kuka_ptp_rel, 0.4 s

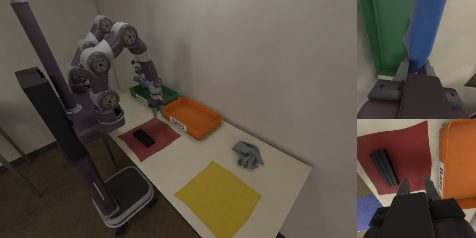R joints 2 4 46 111 0 18 -92, 337 -197 132, 0 0 -100, 100 0 0, 40. L joints -2 42 -5 104 1 38 -88, 487 170 178, 0 -1 -100, -100 0 0, 39. Torso joints 806. Base. Camera -143 -910 760, 53 58 -62, 73 -69 -3

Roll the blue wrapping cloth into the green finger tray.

L: PTP_REL {A1 -0.39, A2 6.21, A3 1.46, A4 -4.16, A5 -0.33, A6 1.89, A7 0.68}
L: GRIP(33.2)
